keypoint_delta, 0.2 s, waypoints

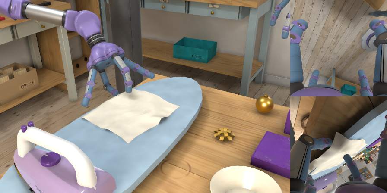R -93 493 935, 44 74 -50, 51 -67 -54, 52, tips 0 -37 178, 143 0 161, 0 35 179, -143 0 161. L 562 358 1144, 0 100 0, -76 0 -65, 195, tips 0 110 179, 110 0 179, 0 -110 179, -110 0 179. Camera 551, -2 48 88, 100 4 0

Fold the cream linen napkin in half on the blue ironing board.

R501495504499494490491504499t500504500i503500497m500495500r497500497 L500500500
